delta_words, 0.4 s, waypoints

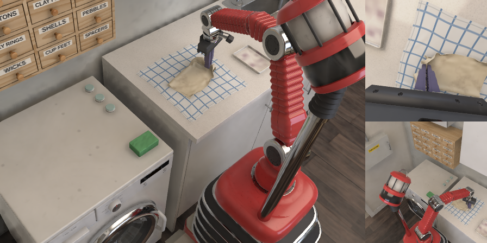R 231 1168 1349, 8 99 11, -57 14 -81, 4. Camera 2120, 8 76 65, 100 -10 0

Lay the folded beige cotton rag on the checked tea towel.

R down 8 near 1 tipaway 4 cw 1 tipright 3 close 4
